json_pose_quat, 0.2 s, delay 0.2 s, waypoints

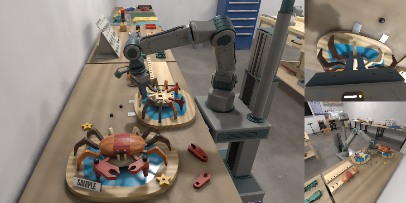R 506 139 97, -19 -8 -98, 38 -93 0, 10. Base. Camera 594 1050 593, -12 -86 -50, -99 14 0
{"arm": {"position": [0.506, 0.139, 0.097], "rotation": [0.021, 0.976, 0.190, -0.103], "gripper": 0.010}, "base": [0.000, 0.000, 0.000]}

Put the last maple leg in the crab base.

{"arm": {"position": [0.506, 0.139, 0.091], "rotation": [0.016, 0.977, 0.186, -0.102], "gripper": 0.000}, "base": [0.001, 0.000, 0.000]}
